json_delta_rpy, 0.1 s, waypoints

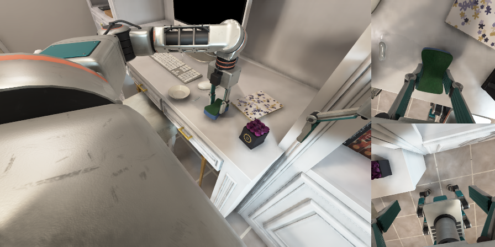R 495 3 207, 0 0 -100, 0 -100 0, 144. L 567 387 49, 0 0 -100, 11 -99 0, 44. Camera 166 63 489, 40 54 -74, 80 -59 0

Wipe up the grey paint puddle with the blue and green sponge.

{"right": {"position": {"x": 0.1, "y": 0.2, "z": -0.8}, "rotation": {"roll": 0.0, "pitch": 0.1, "yaw": 0.0}}, "left": {"position": {"x": 2.4, "y": 27.8, "z": 12.7}, "rotation": {"roll": 0.1, "pitch": 0.0, "yaw": 3.1}, "grip": 0.29}}
